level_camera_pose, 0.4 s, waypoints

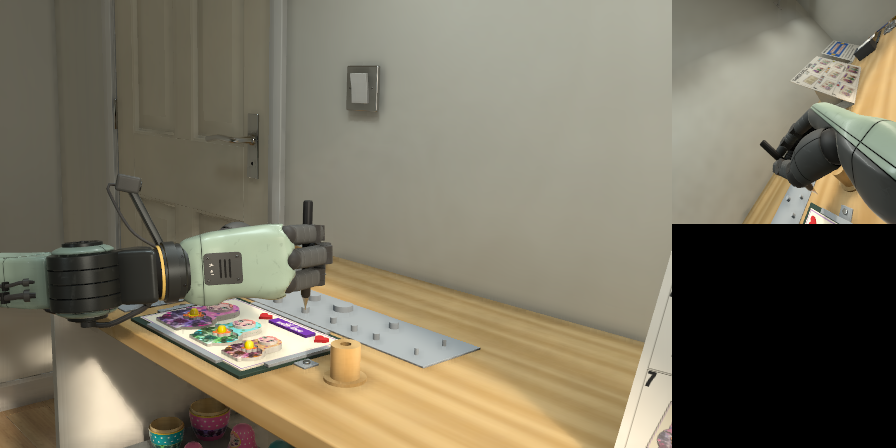R -34 178 878, 49 5 87, 87 -11 -49, 5, tips 20 43 148, 26 68 149, 6 67 150, -15 63 145. Camera 1140, 0 18 98, 100 -3 0
R492544470549505587587489451005t500500500i500500500m500500500r500500500

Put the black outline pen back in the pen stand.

R503546458555504583583490445000t502528489i501483493m501492496r500498499
